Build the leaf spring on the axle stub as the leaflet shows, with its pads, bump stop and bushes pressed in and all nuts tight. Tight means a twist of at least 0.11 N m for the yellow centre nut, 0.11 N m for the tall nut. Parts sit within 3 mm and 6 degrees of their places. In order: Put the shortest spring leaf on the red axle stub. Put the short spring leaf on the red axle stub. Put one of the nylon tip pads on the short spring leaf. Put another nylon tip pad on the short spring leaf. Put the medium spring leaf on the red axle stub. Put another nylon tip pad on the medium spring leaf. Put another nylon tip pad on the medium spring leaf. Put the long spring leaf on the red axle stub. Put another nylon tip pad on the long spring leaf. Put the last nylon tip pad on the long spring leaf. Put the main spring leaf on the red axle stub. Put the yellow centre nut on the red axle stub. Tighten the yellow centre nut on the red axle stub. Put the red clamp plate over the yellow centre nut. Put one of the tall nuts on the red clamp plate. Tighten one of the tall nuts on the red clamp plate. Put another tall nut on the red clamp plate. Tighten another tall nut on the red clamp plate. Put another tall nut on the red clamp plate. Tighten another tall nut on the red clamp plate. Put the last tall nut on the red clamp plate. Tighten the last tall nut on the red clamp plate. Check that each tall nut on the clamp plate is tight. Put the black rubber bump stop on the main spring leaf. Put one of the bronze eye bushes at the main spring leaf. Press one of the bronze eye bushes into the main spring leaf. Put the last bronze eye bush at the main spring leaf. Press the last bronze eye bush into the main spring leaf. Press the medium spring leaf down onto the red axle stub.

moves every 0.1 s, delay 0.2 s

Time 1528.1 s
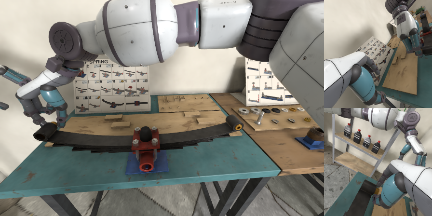C531 R410558327495599491400495495014t522534653i523582655m509554592e550493321 L364549351519597518431526432057t521481653i530403655m506404655e325529217 E496531

hold
R500500500t500503500i501496500
Rt500502500i500498500
Rt500505499i501495499m500500499
Rt500502500i500498500m500500501
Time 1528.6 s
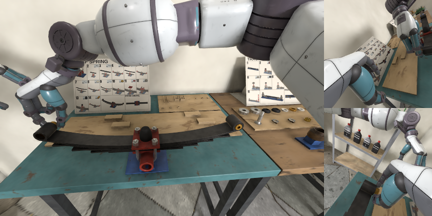C531 R410558327495599491400495495011t522535653i523580655m509554592e550493321 L364549351519597518431526432057t521481653i530403655m506404655e325530217 E496531

Ri500498500m499500500
Rt500505499i500496499m500500498
Rt501510497i501490497m500499496
Ri500492498m500499496
